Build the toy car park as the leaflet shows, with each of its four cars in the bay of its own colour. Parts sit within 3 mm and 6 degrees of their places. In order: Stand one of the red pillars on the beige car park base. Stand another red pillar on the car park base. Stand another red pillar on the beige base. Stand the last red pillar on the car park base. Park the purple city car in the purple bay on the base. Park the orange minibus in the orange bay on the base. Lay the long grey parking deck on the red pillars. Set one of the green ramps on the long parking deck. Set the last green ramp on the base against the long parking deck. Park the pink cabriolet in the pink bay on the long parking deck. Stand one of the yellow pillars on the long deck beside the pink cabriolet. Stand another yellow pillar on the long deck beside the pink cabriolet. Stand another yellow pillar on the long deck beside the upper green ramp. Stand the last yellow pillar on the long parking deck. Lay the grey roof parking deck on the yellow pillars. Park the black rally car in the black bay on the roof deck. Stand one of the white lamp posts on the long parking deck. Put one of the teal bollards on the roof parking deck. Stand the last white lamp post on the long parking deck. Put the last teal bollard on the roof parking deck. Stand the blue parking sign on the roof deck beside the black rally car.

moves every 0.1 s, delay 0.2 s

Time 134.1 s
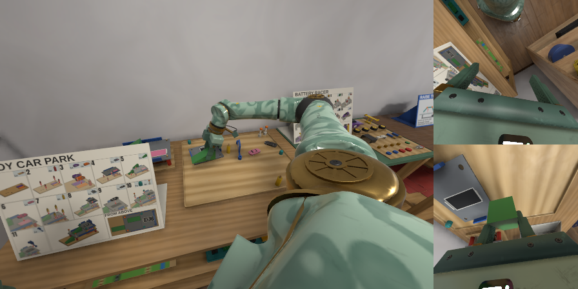C538 R487606376466594491524499403044e571542348 L421568247500600501441501419110e393512179 E446539

R493489511
hold
hold
hold
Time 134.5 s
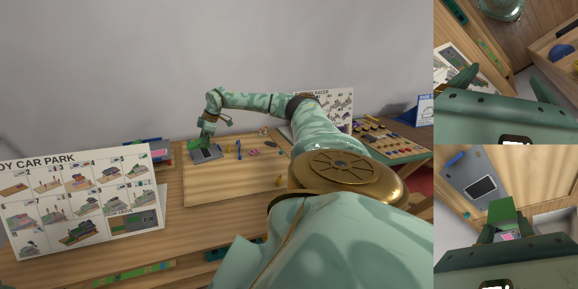C538 R482598384465594495514500401044e565542351 L421568247500600501441501419110e393512179 E446539

hold
hold
R500500499
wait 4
Re499493501
Re499489501
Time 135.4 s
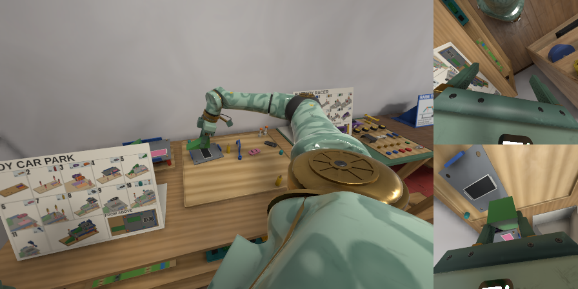C538 R482599384465594495514500401044e565542351 L421568247500600501441501419110e393512179 E446539

hold
Re499490501
hold
R500499500e498490501
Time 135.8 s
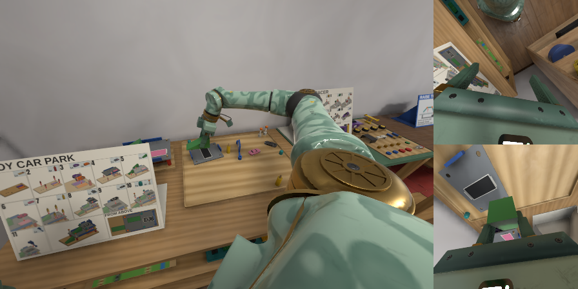C538 R482599384465594495514500401044e565540351 L421568247500600501441501419110e393512179 E446539

Re498490501
hold
Re498495501
hold
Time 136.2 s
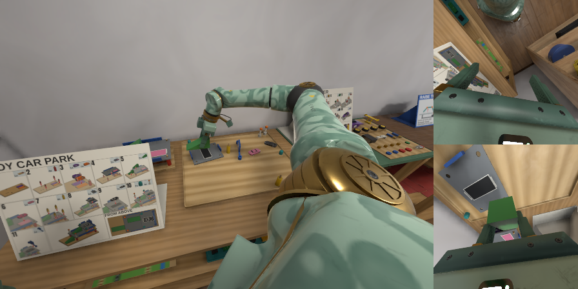C538 R482599384465594495514500401044e564535352 L421568247500600501441501419110e392512179 E446539

hold
hold
hold
R500499499 B501500501
B503502507
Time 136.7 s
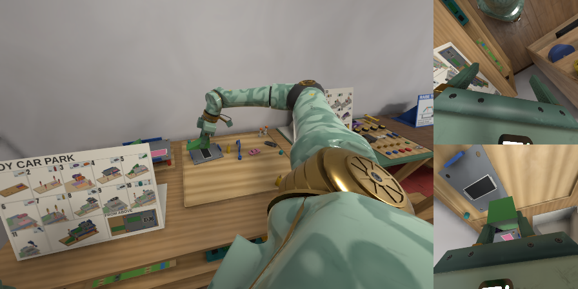C538 R482599384466594495514500401044e563534352 L421569247500600501441501419110e393512179 E446539

B507506518
B512509529
R498499499500500499500 B516512538
B519515546
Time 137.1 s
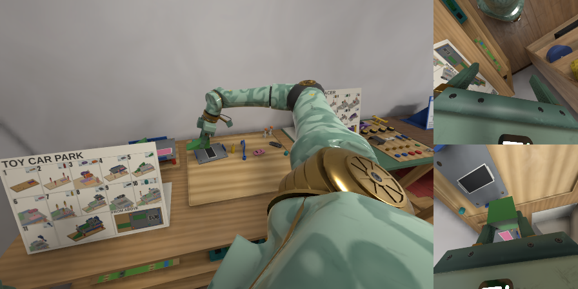C538 R482599384465594495514500401044e565534351 L421568247500600501441500419110e392512181 E446539

B521517552
B523518556
B523518557
B523518556
